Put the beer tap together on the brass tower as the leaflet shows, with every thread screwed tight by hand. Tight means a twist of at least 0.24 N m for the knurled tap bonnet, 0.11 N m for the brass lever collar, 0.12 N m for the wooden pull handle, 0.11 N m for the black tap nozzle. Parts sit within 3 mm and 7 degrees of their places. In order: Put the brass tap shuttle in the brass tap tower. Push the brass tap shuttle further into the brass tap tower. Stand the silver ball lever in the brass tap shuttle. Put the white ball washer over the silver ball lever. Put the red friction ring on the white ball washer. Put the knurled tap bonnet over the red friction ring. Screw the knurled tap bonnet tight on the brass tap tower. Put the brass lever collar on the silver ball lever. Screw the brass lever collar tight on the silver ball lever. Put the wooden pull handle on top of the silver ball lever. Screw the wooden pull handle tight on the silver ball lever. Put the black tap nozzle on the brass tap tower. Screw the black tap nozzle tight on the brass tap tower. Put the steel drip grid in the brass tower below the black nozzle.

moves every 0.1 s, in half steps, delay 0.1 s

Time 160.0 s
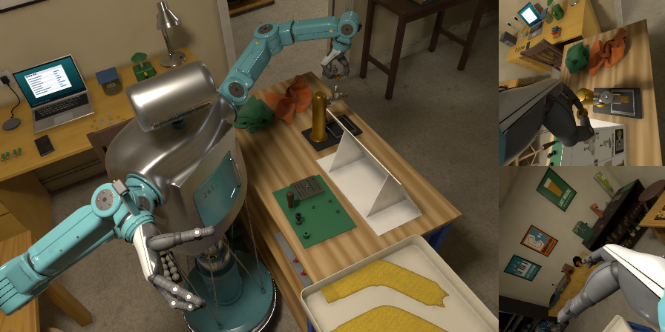C547 R466648325599500485486529405096t515488623i521606624m504606625e364675334 L560727556532593482587464467009t518470606i518437608m506455563e498685566

L504518526513506519500e530474478
L504518526513504519500e532478476
L504522524513504521500e532486474
L504528522510504523500e540490469
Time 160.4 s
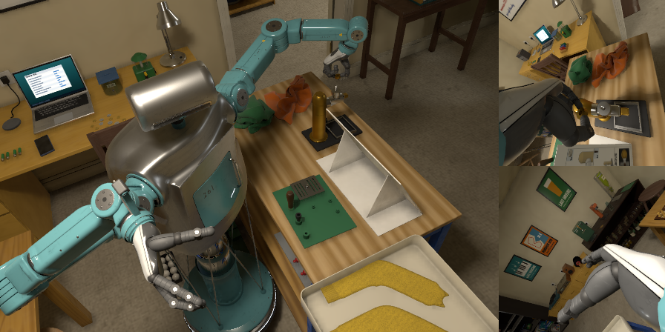C547 R466648325599500485486529405096t515488623i521606624m504606625e364675334 L560731562518598490590480461009t518470606i518437608m506455563e504680561

L502534522510504525500e545490463
L503536520510504523500e547486457
L503538512507502515500e535492466
L502536504e520496479
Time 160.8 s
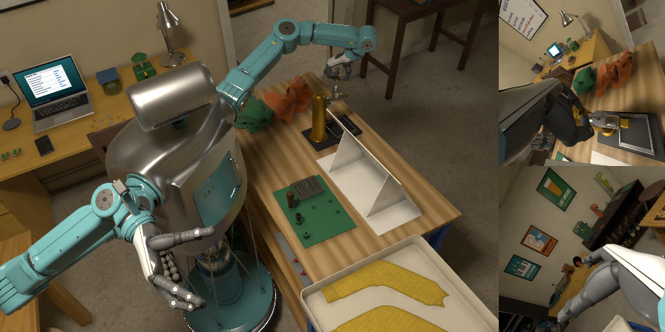C547 R466648325599500485486529405096t515488623i521606624m504606625e364675334 L560737567500600496590498457009t518470606i518437608m506455563e513677554

L500522502
hold
L498500500
hold
